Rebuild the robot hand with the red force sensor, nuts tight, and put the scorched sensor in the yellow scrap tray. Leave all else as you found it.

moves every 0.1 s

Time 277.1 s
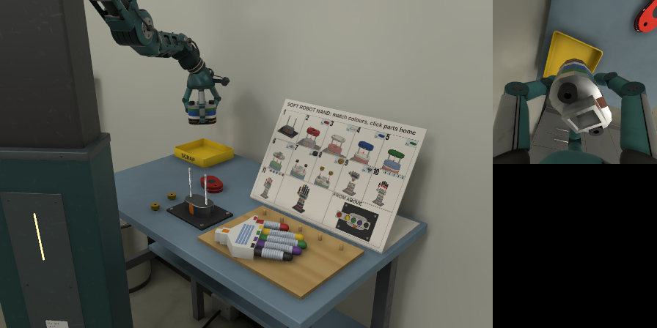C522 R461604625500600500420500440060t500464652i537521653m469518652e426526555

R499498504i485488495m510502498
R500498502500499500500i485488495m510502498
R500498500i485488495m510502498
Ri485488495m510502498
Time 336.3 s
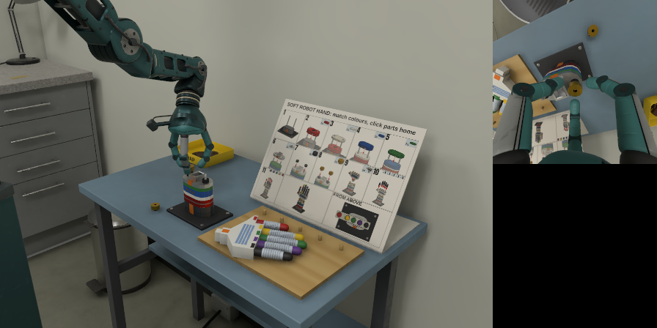C522 R461611530500600501499499600041t500471653i525515652m475514652e430528495

R499500500500442499500
R500501500500441499500
R500501500500441499500
R500500499500441499500
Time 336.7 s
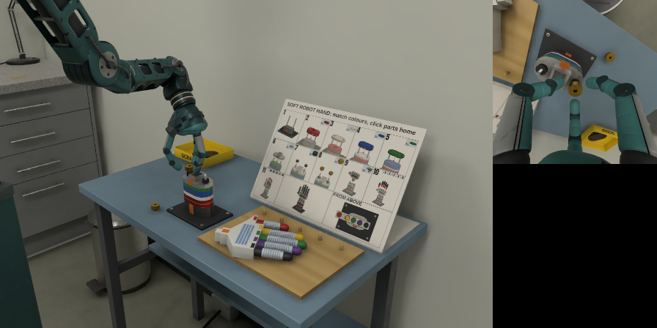C522 R461611530499600500425500567041t500471653i525515652m475514652e420538484

R499500499500442500500
R499500500501442500500
R500500500501442500500
R500500500501444500500
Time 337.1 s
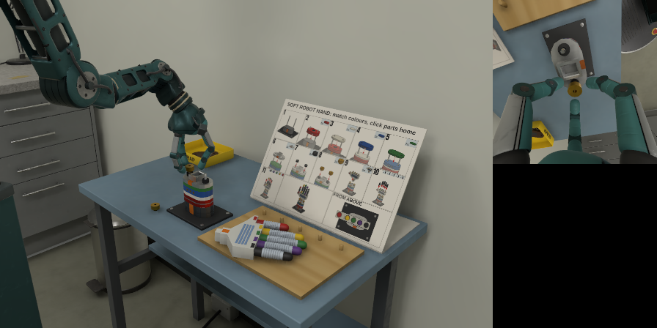C522 R461611530499600499401499489041t500471653i525515652m475514652e414545471

R500501500501447500500
R500501500501454500500t500504500i498499500m503498500
R501500500501473500500t500509500i493496500m508496500
R501500500501490500500t500512500i491495500m510494500
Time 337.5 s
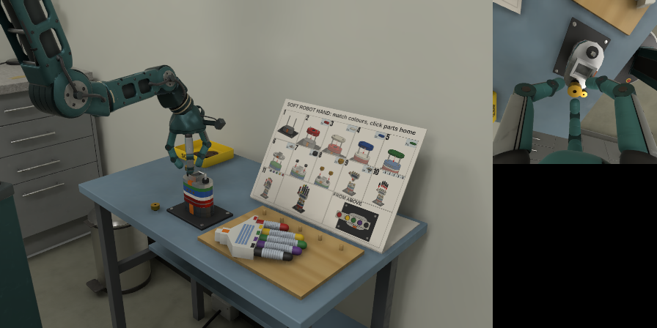C522 R461611530500600499425499434035t500474653i524514652m478513652e412547464

Rt500505500i491495500m504497500
Rt500505500i496498500m504498500
Rt500501499i500500499m502499499
Rt500508497i493496496m510494495
Rt500513494i486492492m517490491
